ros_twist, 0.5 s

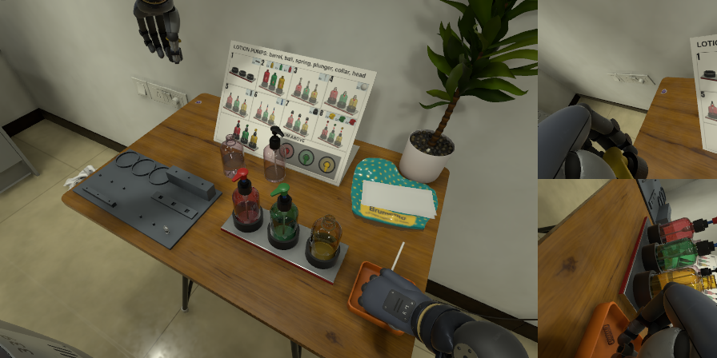R 464 -207 43, 48 4 -88, 0 100 5, 2, tips 15 33 125, 16 57 126, 6 44 68, -10 41 61, -21 40 55. L 590 362 332, 0 0 -100, -56 -83 0, 21, tips 14 -28 124, 20 -65 126, 4 -63 125, -13 -59 122, -28 -60 109. Base. Camera 174 -165 604, 57 39 -72, 56 -83 -1

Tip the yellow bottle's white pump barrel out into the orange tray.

right_twist: {linear: {x: 0.014, y: 0.048, z: -0.008}, angular: {x: -0.15, y: -0.25, z: -0.62}}
right_gripper: {position: 0.000}
right_thumb: {thumb_x: 0.000, thumb_y: 0.000, thumb_z: 0.000}
right_index: {index_x: 0.000, index_y: 0.000, index_z: 0.000}
right_middle: {middle_x: 0.000, middle_y: 0.000, middle_z: 0.000}
right_ring: {ring_x: 0.000, ring_y: 0.000, ring_z: 0.000}
right_little: {little_x: 0.000, little_y: 0.000, little_z: 0.000}
left_twist: {linear: {x: 0.000, y: 0.000, z: 0.000}, angular: {x: 0.00, y: 0.00, z: 0.00}}
left_gripper: {position: 0.006}
left_thumb: {thumb_x: 0.000, thumb_y: 0.000, thumb_z: 0.000}
left_index: {index_x: 0.000, index_y: 0.000, index_z: 0.000}
left_middle: {middle_x: 0.000, middle_y: 0.000, middle_z: 0.000}
left_ring: {ring_x: 0.000, ring_y: 0.000, ring_z: 0.000}
left_little: {little_x: 0.000, little_y: 0.000, little_z: 0.000}
cmd_vel: {linear: {x: 0.000, y: 0.000}, angular: {z: 0.000}}
